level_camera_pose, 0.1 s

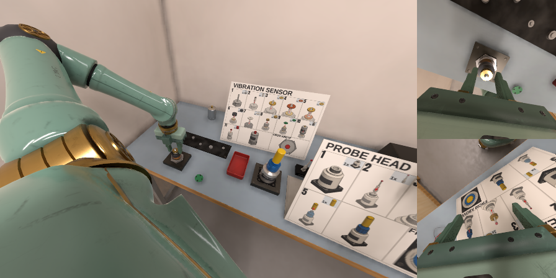R 516 295 80, 0 100 0, -71 0 71, 110. L -148 468 402, 0 100 0, 97 0 -24, 39. Base. Head 48 45. Camera 545, 0 71 71, 100 0 0
R629574270500600500429500571110 L463617351500600500597500476039 B500500500 E500500

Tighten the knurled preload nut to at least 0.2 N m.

L463617351500600500596500529039
